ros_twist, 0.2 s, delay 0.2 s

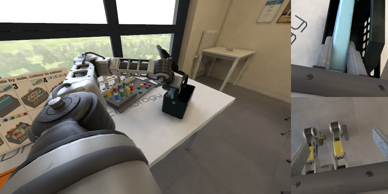R 351 -198 1047, 0 0 -100, 0 -100 0, 110. L 468 395 916, 67 26 -69, 40 -92 4, 24. Base. Head 58 36. Camera 87 75 1191, 43 69 -59, 85 -53 0

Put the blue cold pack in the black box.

right_twist: {linear: {x: 0.000, y: 0.000, z: 0.000}, angular: {x: 0.00, y: 0.00, z: 0.00}}
right_gripper: {position: 0.110}
left_twist: {linear: {x: 0.000, y: -0.001, z: -0.003}, angular: {x: 0.00, y: 0.00, z: 0.00}}
left_gripper: {position: 0.000}
cmd_vel: {linear: {x: 0.000, y: 0.000}, angular: {z: 0.00}}
head: {pan: 0.00, tilt: 0.00}
